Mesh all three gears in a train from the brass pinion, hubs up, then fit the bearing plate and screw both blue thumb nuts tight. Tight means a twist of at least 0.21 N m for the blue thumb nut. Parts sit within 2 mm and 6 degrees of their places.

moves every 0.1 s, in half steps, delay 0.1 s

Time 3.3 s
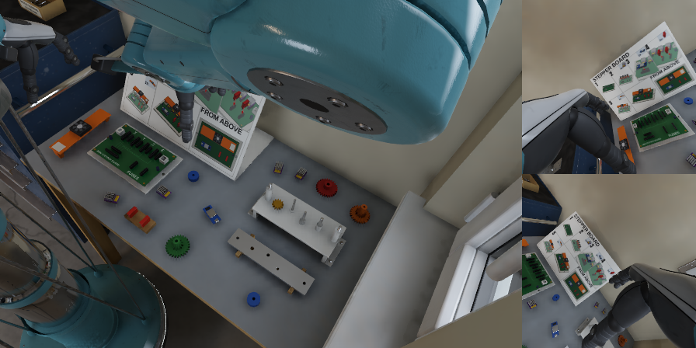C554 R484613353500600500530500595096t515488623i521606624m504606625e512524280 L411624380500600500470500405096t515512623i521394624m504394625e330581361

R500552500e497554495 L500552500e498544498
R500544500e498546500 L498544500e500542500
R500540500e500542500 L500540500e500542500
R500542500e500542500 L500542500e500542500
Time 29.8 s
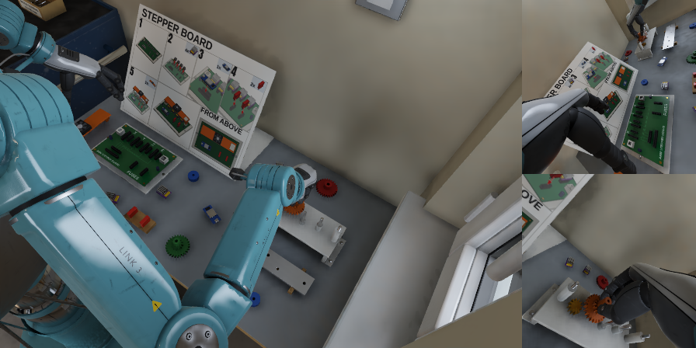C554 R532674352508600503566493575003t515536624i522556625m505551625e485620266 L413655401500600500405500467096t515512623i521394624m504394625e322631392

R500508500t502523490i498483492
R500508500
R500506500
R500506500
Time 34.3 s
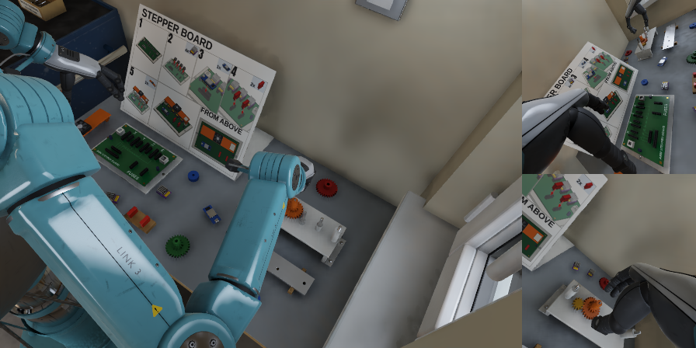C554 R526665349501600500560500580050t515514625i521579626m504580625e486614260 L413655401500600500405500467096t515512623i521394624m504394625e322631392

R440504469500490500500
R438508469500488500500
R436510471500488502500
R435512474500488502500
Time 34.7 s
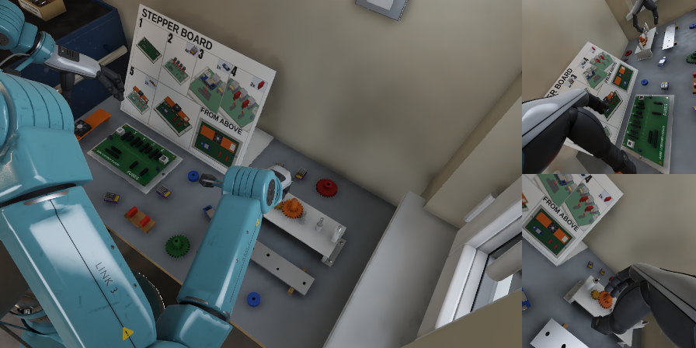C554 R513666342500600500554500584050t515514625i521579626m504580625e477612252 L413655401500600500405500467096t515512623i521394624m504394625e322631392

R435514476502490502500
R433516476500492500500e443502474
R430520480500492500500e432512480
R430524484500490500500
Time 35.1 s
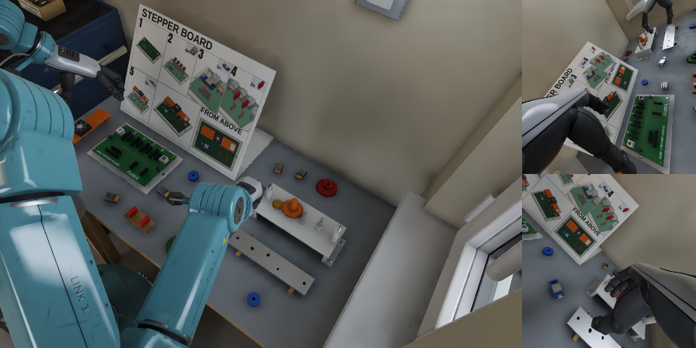C554 R499669337500600500548500588050t515514625i521579626m504580625e465613246 L413655401500600500405500467096t515512623i521394624m504394625e322631392

R429528488500490502500
R431530490500492502500
R439528491500492500500
R447524492500492500500
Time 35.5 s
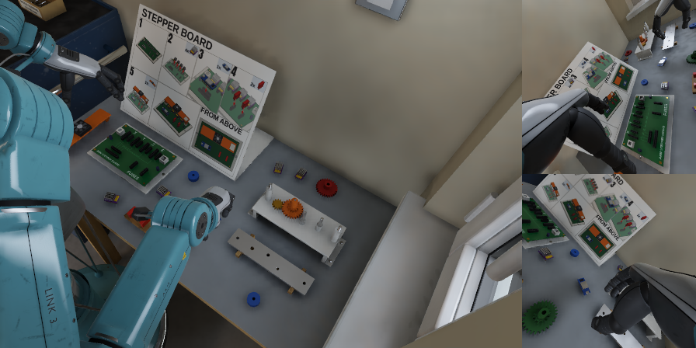C554 R484675334500600500542500591050t515514625i521579626m504580625e453613244 L413655401500600500405500467096t515512623i521394624m504394625e322631392

R460520496
R474514498500498502500
R488508498500498500500
hold
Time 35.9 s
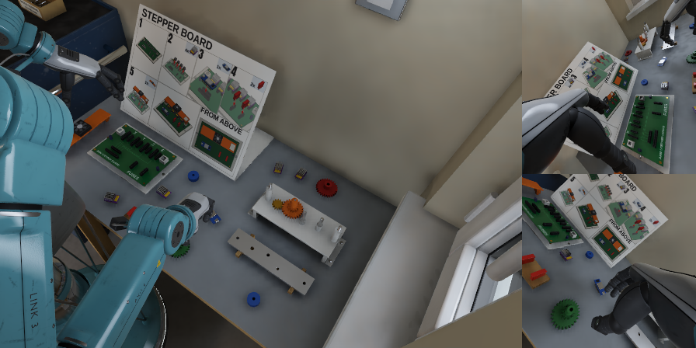C554 R477679334500600500539500592050t515514625i521579626m504580625e449614243 L413655401500600500405500467096t515512623i521394624m504394625e322631392

R500500500
hold
hold
R494502499
R486504498t501500500m500499500
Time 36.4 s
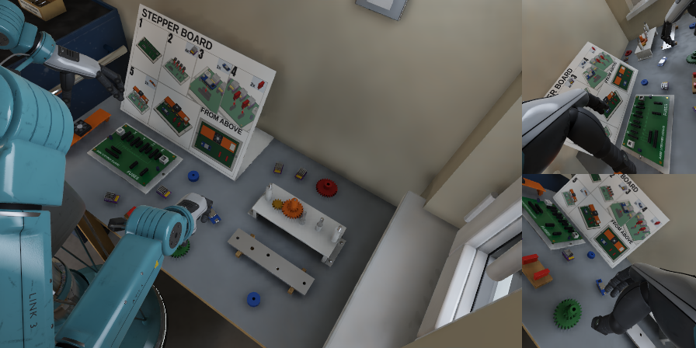C554 R476679333500600500539500592050t515514625i521579626m504580625e448614243 L413655401500600500405500467096t515512623i521394624m504394625e322631392

R478508497
R474512496t500502500i500499500
R474518496t500501500
R476520497
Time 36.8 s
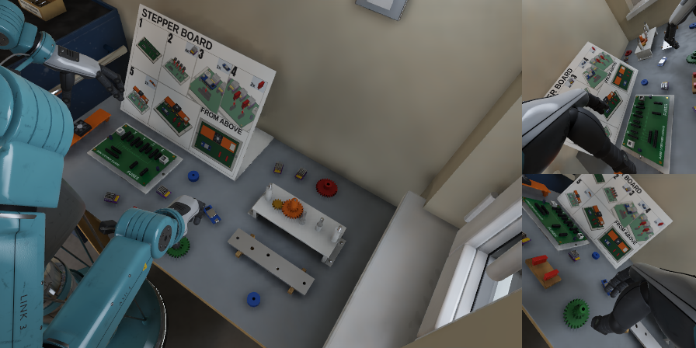C554 R471682333500600500539500592049t515515625i521579626m504579625e443614243 L413655401500600500405500467096t515512623i521394624m504394625e322631392

R480522497t500501500i500499500m500499500
R482522497t500503500i500497500m500497500e490502501
R488524496t500505500m500498500e506500501
R492528497t500502500m500498500e514500500
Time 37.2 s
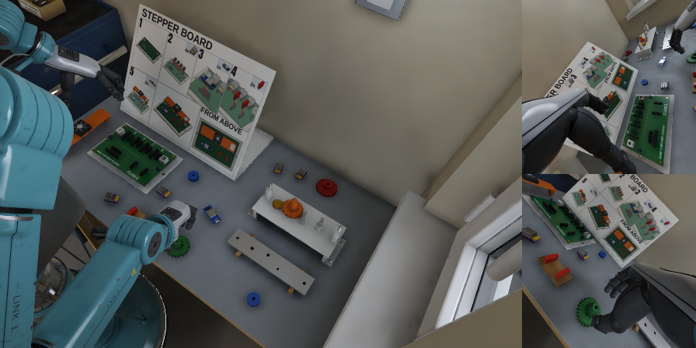C554 R467687332500600500539500592044t515518625i521576626m504577625e440615244 L413655401500600500405500467096t515512623i521394624m504394625e322631392

R496526497t500504499i500497499m500498499
R498522500t500500499i500499500m500499500
R500516500t499500500m500499500
R500510500t500499500
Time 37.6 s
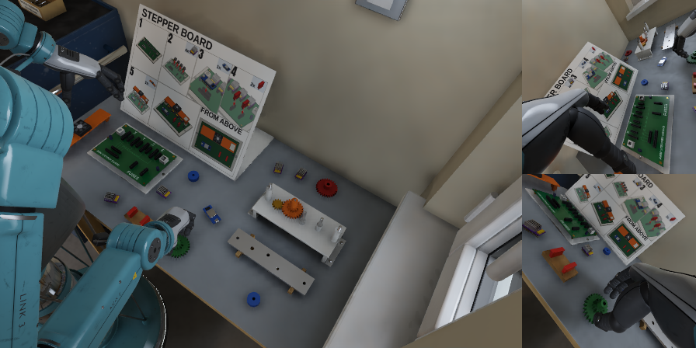C554 R467691332500600500539500592041t515519624i521575625m504575625e441616244 L413655401500600500405500467096t515512623i521394624m504394625e322631392

hold
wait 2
R500502500t500504500i500494500m500495500
hold
R500502500i500494500m500495500
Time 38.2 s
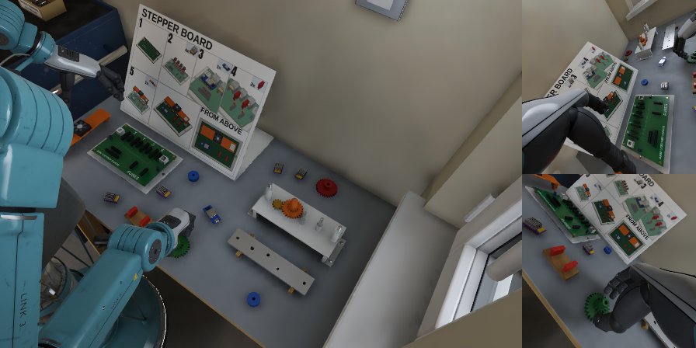C554 R467692332500600500539500592036t515521624i521572626m504572625e441616245 L413655401500600500405500467096t515512623i521394624m504394625e322631392

Rt500503500i500494500m500495500
Rt500503500i500494500m500495500
Rt500503500i500494500m500495500
Rt500503500i500494500m500495500
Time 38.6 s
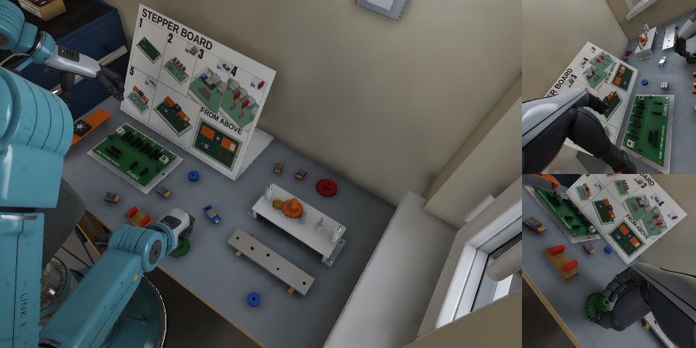C554 R467692332500600500539500592026t515525624i521565626m504566625e441616245 L413655401500600500405500467096t515512623i521394624m504394625e322631392

Rt500503500i500494500m500495500
Rt500503500i500494499m500495500
Rt500504500i500493499m500495500
Rt500504500i500494500m500495500
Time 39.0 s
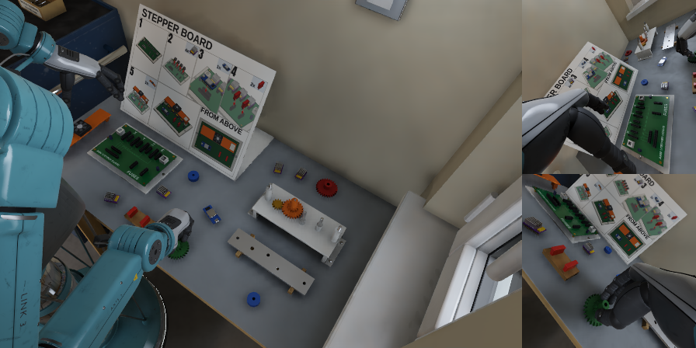C554 R467692332500600500539500592016t516528624i521558625m504560625e441616245 L413655401500600500405500467096t515512623i521394624m504394625e322631392

Rt500504500m500495500
Rt500499500i500495500m500495500
Rt500501500i500498500m500499500
Rt500509498i499495498m500498499
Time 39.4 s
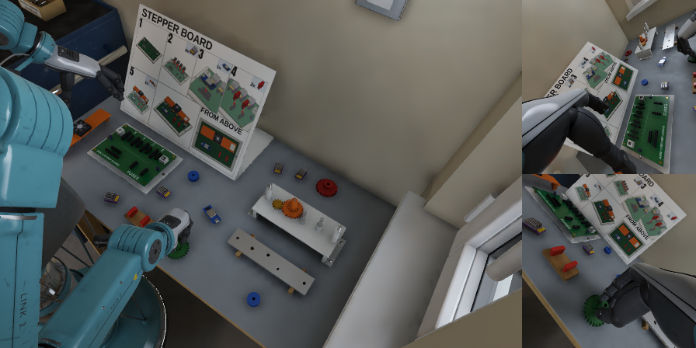C554 R467692332500600500539500592011t515528625i521553626m504555626e441616245 L413655401500600500405500467096t515512623i521394624m504394625e322631392

Rt501518495i499491496m500497497
Rt502522493i499488494m500494497
R500500500i499487494
R500496500i498485494m501493497
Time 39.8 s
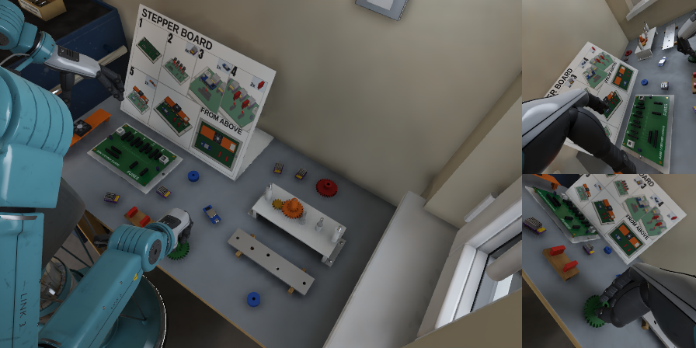C554 R467692332500600500539500592009t515531624i522553626m504556625e441616245 L413655401500600500405500467096t515512623i521394624m504394625e322631392

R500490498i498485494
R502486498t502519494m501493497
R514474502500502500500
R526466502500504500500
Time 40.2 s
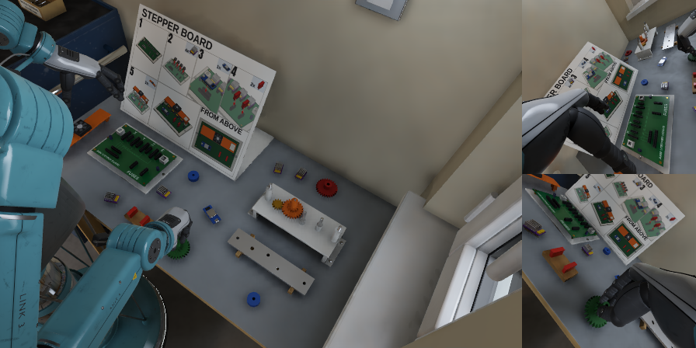C554 R467690332500600500539500592005t515533624i521551625m504554625e442615244 L413655401500600500405500467096t515512623i521394624m504394625e322631392

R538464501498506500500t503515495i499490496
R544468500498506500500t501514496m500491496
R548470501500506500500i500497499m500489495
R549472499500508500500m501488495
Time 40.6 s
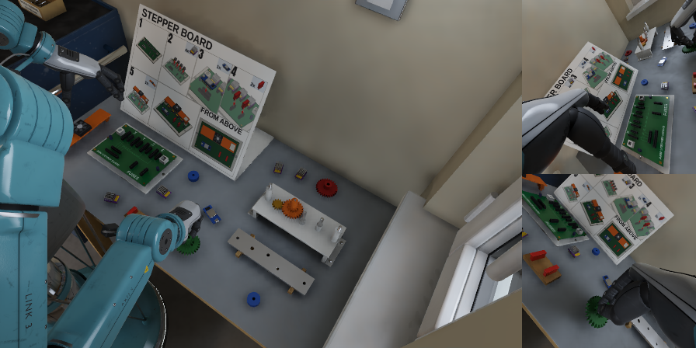C554 R475682332500600500543501590000t516536623i520545623m504556626e449613243 L413655401500600500405500467096t515512623i521394624m504394625e322631392

R551472497500508500500t500514495i500496499m501487494
R551474495500508498500t499510497i500499500
R551476495500508498500t498509497i500501500
R553476496500508500500t500510497i499496498m501490495e526492500
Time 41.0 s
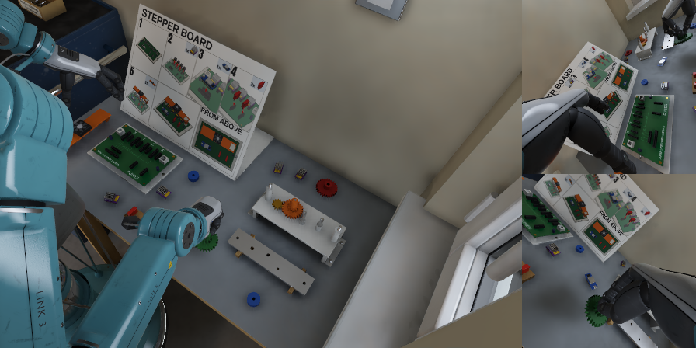C554 R486677331500600500548500588000t516538623i521543623m503554626e456610242 L413655401500600500405500467096t515512623i521394624m504394625e322631392

R553476498500508500500i499496498m501491496e518502505
R553476498500508498500e509512509
R555478498500508498500t501513496i500497499e506518511
R555480498500508500500e508520513
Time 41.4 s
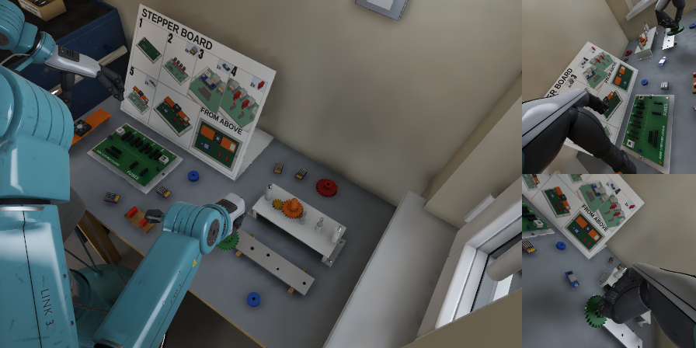C554 R498671330500600500553500585000t515536624i520541622m503553626e459612244 L413655401500600500405500467096t515512623i521394624m504394625e322631392

R555480498500508500500m502491496e510520516
R553482498500508500500
R553484499500508500500
R555484500500506500500t500512496m501490495
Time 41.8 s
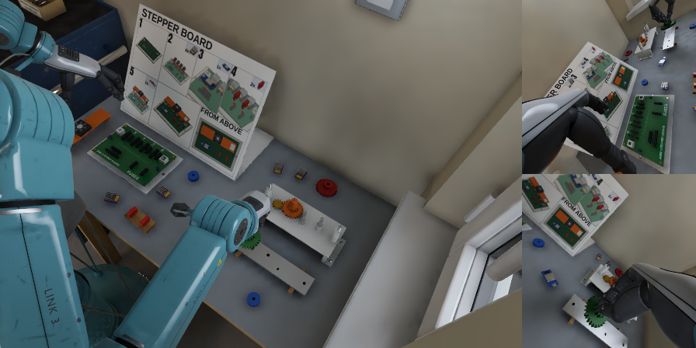C554 R509667330500600500558500582000t516537624i521542623m504554627e463614246 L413655401500600500405500467096t515512623i521394624m504394625e322631392

R556484502500506498500
R556486504500508498500
R556488504500508500500
R554488504500506500500
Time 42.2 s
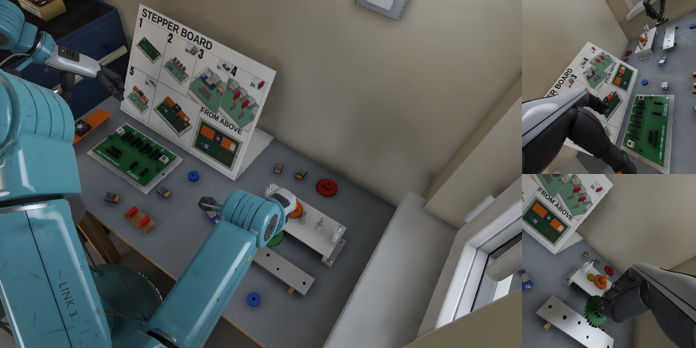C554 R521664331500600500562500579000t516537624i521542623m504554627e471613249 L413655401500600500405500467096t515512623i521394624m504394625e322631392

R548490503498506498500
R542492504498506498500
R530496504500504500500
R520498503500502500500
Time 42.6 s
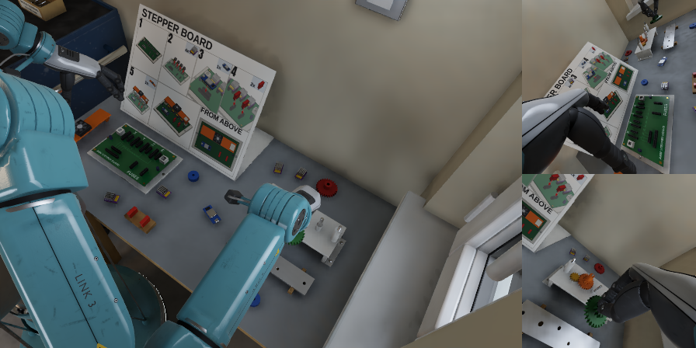C554 R531662331500600500565500576000t516537624i521542623m504554627e477613252 L413655401500600500405500467096t515512623i521394624m504394625e322631392

R510498501
hold
hold
hold
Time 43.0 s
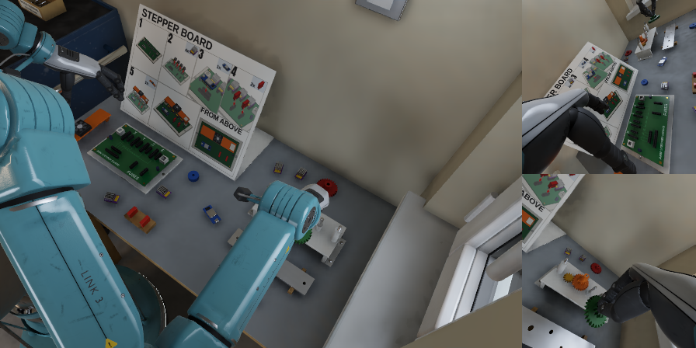C554 R533662332500600499565500576000t516537624i521542623m504554627e478613253 L413655401500600500405500467096t515512623i521394624m504394625e322631392

R499500506
R501500510498502498500m501489494
R502500516497502495500
R503502521497504493500
R505502525497504493500
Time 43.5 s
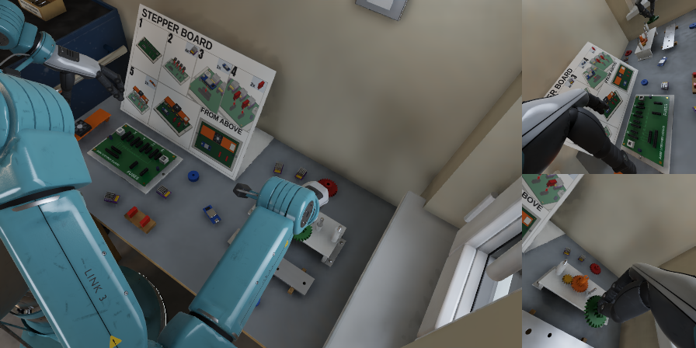C554 R533662334502600498566500575000t516537624i521542623m505554626e479614255 L413655401500600500405500467096t515512623i521394624m504394625e322631392

R505502525495504493500
R505502525495502493500t500513496
R505502523495502493500t501510497i499498499m500494498
R505504523495504493500
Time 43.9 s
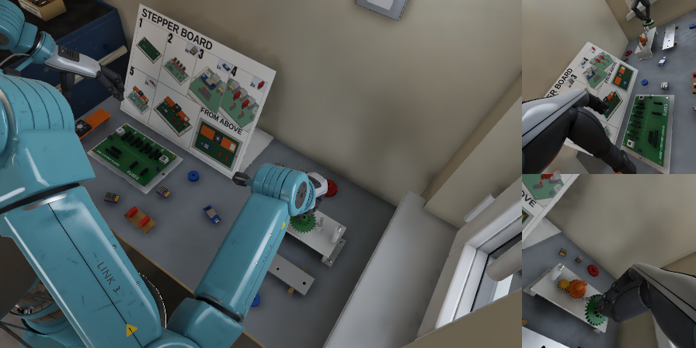C554 R534663339507600495568499573000t515537624i521541622m505552625e483617259 L413655401500600500405500467096t515512623i521394624m504394625e322631392

R507504523495504491500
R507504521495504491500t501512496m500493497
R507504519
R506504517498502498500
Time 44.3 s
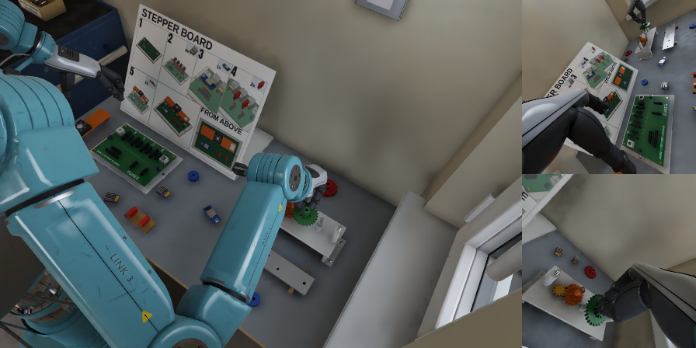C554 R535664343512599491570498571000t515537624i520542622m505552626e485619263 L413655401500600500405500467096t515512623i521394624m504394625e322631392

R506506515
R505506511
R503504508
hold
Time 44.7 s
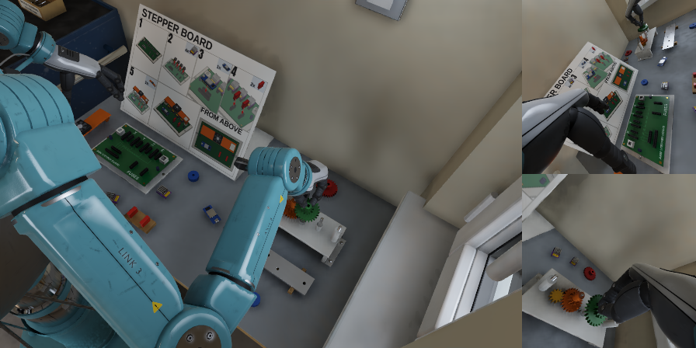C554 R537665347513599490571498571000t515537624i520542622m504552626e487620266 L413655401500600500405500467096t515512623i521394624m504394625e322631392

R500502500
hold
hold
hold
R500500502489500505500
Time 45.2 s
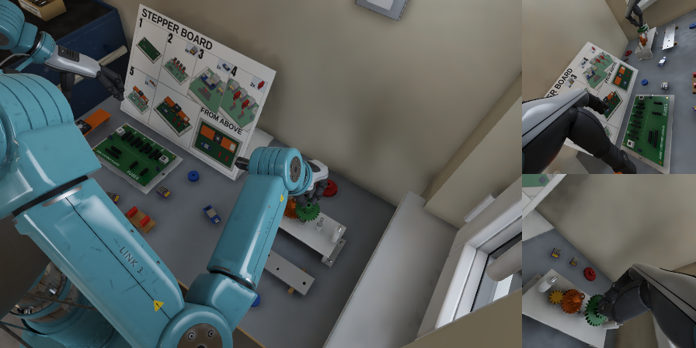C554 R537665347513599490571498571000t515537624i520542622m504552626e487620266 L413655401500600500405500467096t515512623i521394624m504394625e322631392

R501502504480500509500
R503502508478500511500t502513496i500497499
R501502506478500509500
R501502504483500506500t501510497i500499499
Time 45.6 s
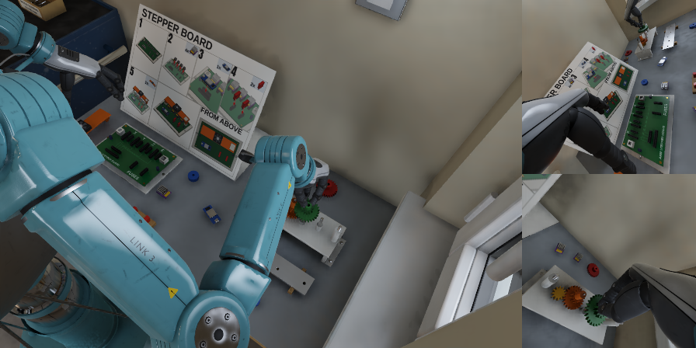C554 R537666347507597478570511570000t515537624i521542622m504552626e495617273 L413655401500600500405500467096t515512623i521394624m504394625e322631392

R502504502489500505500t501509497m500494497
hold
R500500500
hold
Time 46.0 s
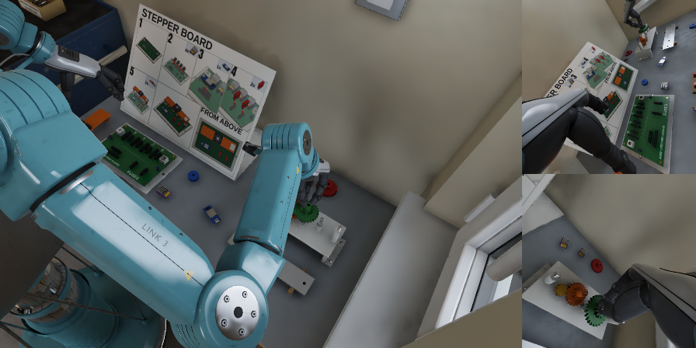C554 R537666347505596471570518569000t514536624i521540622m504552626e497616275 L413655401500600500405500467096t515512623i521394624m504394625e322631392

hold
Rt502510497
R498500502t502511497m501494497
R497500504
R500502502t502512496
Ri500499500m500493497
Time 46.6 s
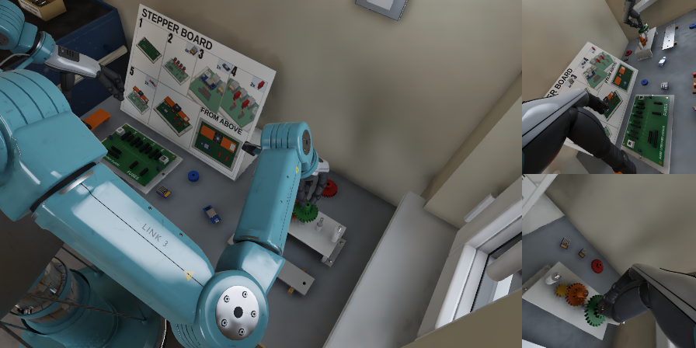C554 R537666348505596471570518569000t515536625i521540622m504552626e497616275 L413655401500600500405500467096t515512623i521394624m504394625e322631392

R500504500
Rt502513496
R500504500i499498499
Rt501509497i499499500m501494497
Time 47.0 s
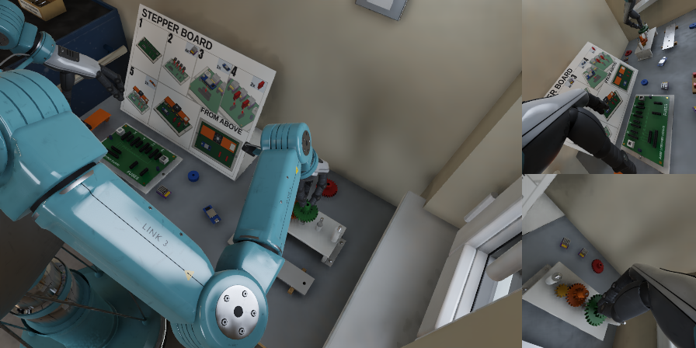C554 R537667348505596471570517569000t515537624i521542623m504552626e497616275 L413655401500600500405500467096t515512623i521394624m504394625e322631392

R500500500
hold
hold
hold
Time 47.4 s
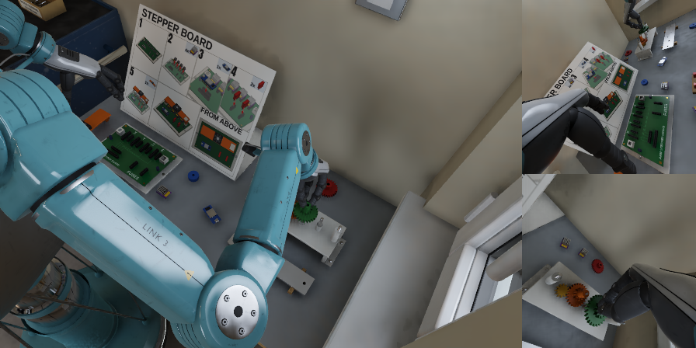C554 R537667348505596471570518569000t515536624i520541622m504552626e497616275 L413655401500600500405500467096t515512623i521394624m504394625e322631392

hold
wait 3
R498502498
hold
R500502500
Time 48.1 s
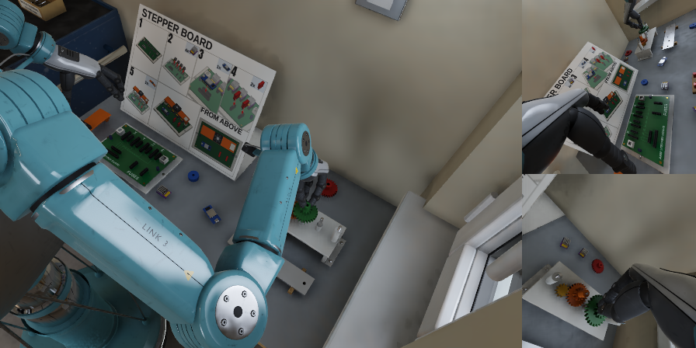C554 R537667348505596471570517569000t515536624i520541622m504552626e497616275 L413655401500600500405500467096t515512623i521394624m504394625e322631392

hold
R500504500
hold
R498506500
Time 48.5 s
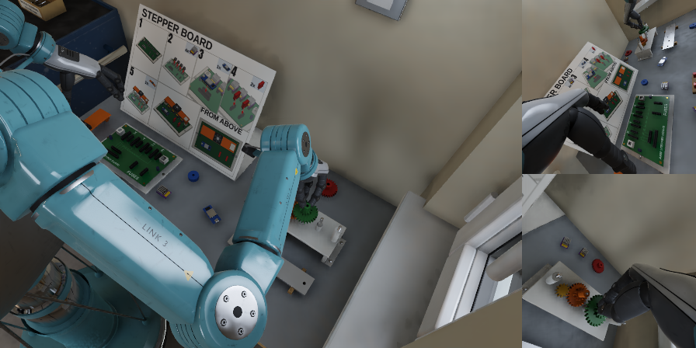C554 R537668348505596471570517569000t515536624i520541622m504552626e496616275 L413655401500600500405500467096t515512623i521394624m504394625e322631392

R500506500
R500506502
R500506500
R500506500
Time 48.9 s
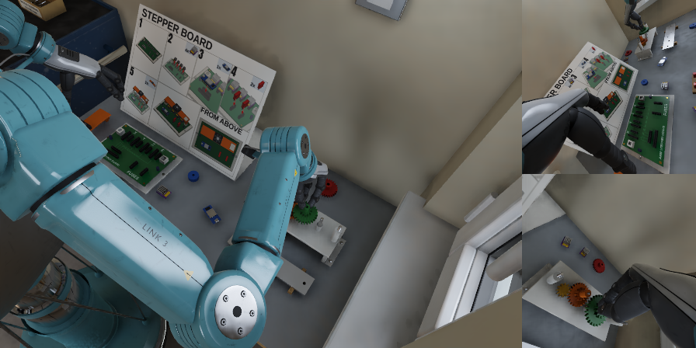C554 R537669348505596471570517569000t515536624i520541622m504552626e496617275 L413655401500600500405500467096t515512623i521394624m504394625e322631392

R500508500
R500508500
R500508500
R498510500
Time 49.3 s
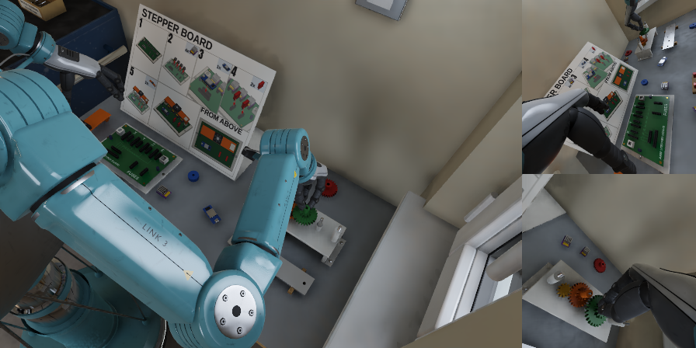C554 R537670348505596471570517569000t515536624i520541622m504552626e496617275 L413655401500600500405500467096t515512623i521394624m504394625e322631392

R498510498
R498510498
R498508498t502512496i500498499m500493497
Rt502514495i500497498m500492496
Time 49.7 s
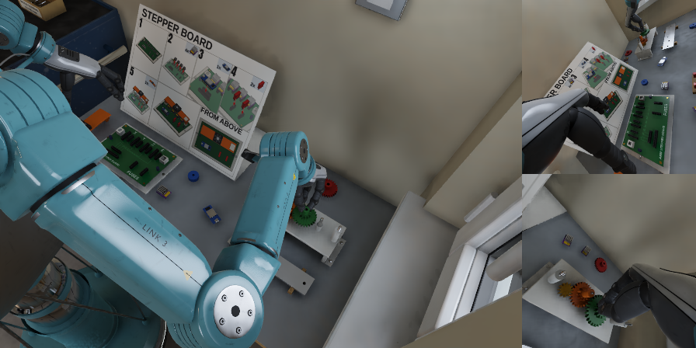C554 R537672348505596471570517569000t514537624i520541622m504552626e495618275 L413655401500600500405500467096t515512623i521394624m504394625e322631392

Rt502515495i499496498m500491496
Rt502517494i499496498
Rt503520493i499494497m501490495
R500504500
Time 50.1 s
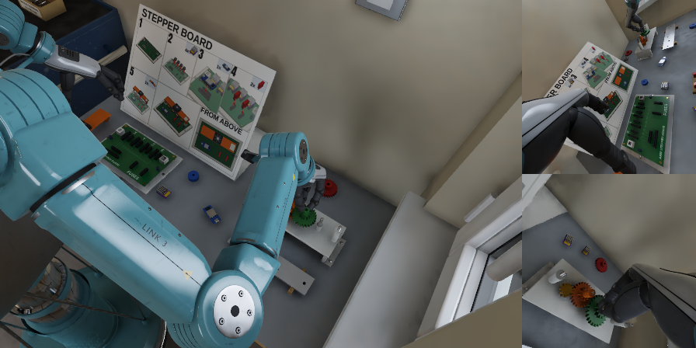C554 R537672348505596471570517569000t514537624i520540622m503552626e495618275 L413655401500600500405500467096t515512623i521394624m504394625e322631392

R500506500500498502500m502489495
R500506500500496502500
R500506498500496500500t503514495i500498499m502491496
R500506498t502510497i501501501m501493497
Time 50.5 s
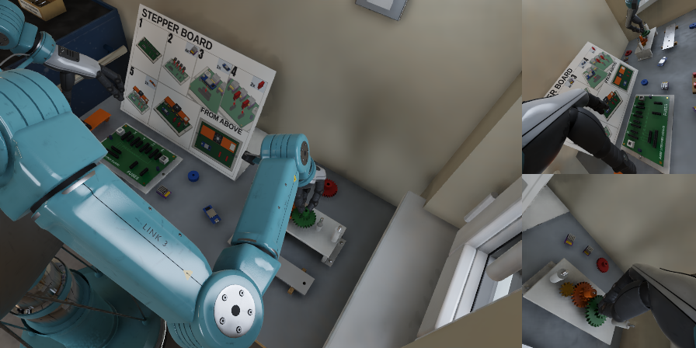C554 R537673348505596471568518571000t514537624i520540622m504552627e495618275 L413655401500600500405500467096t515512623i521394624m504394625e322631392

R500506500
Rt502512496i500499499m500492496
R498504500t502510497i500499499
R498504500
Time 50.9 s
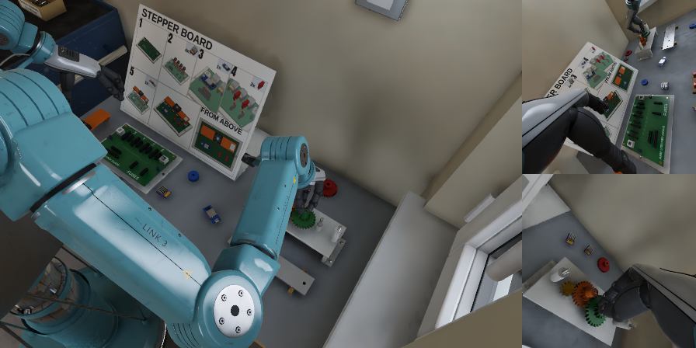C554 R537674348505596471568518571000t514537624i521542622m504552627e495618276 L413655401500600500405500467096t515512623i521394624m504394625e322631392

R498504500i500499500
R500506500t502511496i499497499
R500506500t502513495i499496498m501491495
R500506500t501511496i499497499m501491496
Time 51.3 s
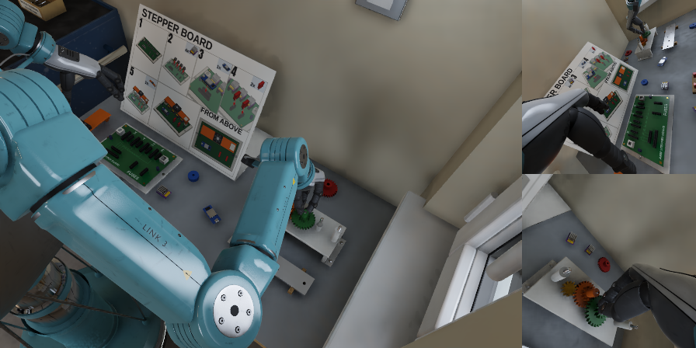C554 R537675348505596471568518571000t514537624i520542622m504552627e495619276 L413655401500600500405500467096t515512623i521394624m504394625e322631392

R498504498t501509497i500499499m501492496
R498504498i500499500
R500504498t502511497i500498499
R500506498t502513496i500497499m500491496
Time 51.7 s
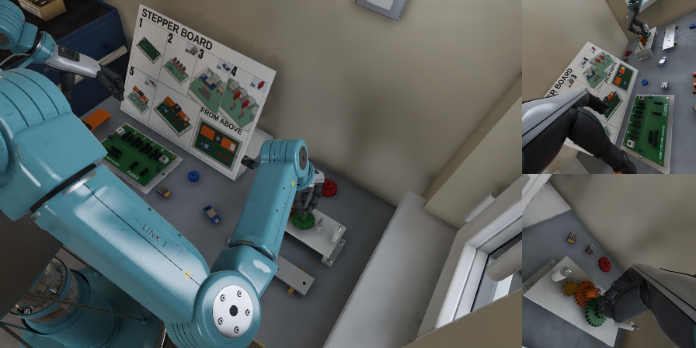C554 R537676348505596471568518571000t514537624i521542623m504552627e495619276 L413655401500600500405500467096t515512623i521394624m504394625e322631392

Rt502515495i499495498m500490495
R498506500t502517494i499494497m501490495
Rt502518493m502489494
R500500500t503520492i499493496
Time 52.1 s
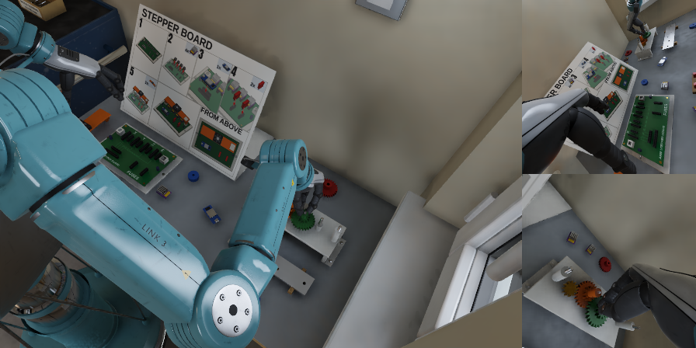C554 R537676348505596471568518571000t514537624i521541622m503552626e495619276 L413655401500600500405500467096t515512623i521394624m504394625e322631392

R500500498i498494497
hold
hold
hold
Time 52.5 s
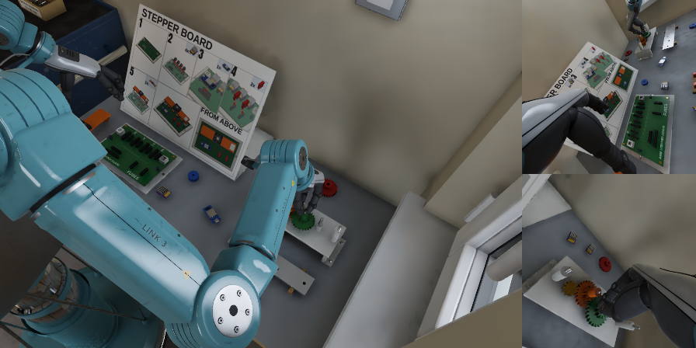C554 R537676348505596471568518571000t514537624i522540622m504552626e495619276 L413655401500600500405500467096t515512623i521394624m504394625e322631392

hold
Rt502518494i498496498m501489495
Rt501508498i499498499m500495498
Rt500499500i500501500m499500500
Rm499501500
